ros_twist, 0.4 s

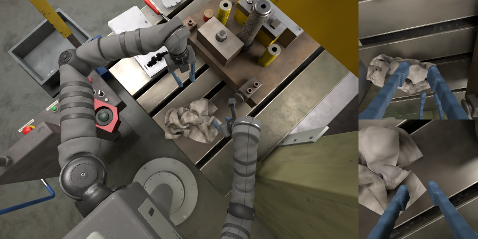R 504 97 52, 11 27 -96, 93 -37 0, 36. L 494 324 145, 0 -26 -97, 94 -34 9, 36. Camera 258 110 947, 13 14 -98, 74 -68 0

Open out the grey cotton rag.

right_twist: {linear: {x: 0.018, y: 0.005, z: -0.066}, angular: {x: 0.05, y: -0.01, z: 0.00}}
right_gripper: {position: 0.036}
left_twist: {linear: {x: 0.000, y: 0.000, z: 0.000}, angular: {x: 0.00, y: 0.00, z: 0.00}}
left_gripper: {position: 0.036}
